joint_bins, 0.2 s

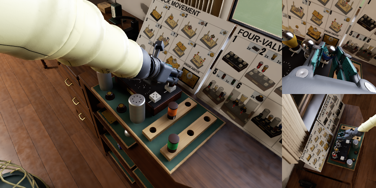R joints 131 27 22 102 30 18 115, 927 -214 142, 75 17 -63, 22 -98 0, 35. Torso joints 581. Camera 553 -599 596, 37 58 -73, 84 -54 -1

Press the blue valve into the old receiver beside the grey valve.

126 129 130 128 126 130 128 0 128
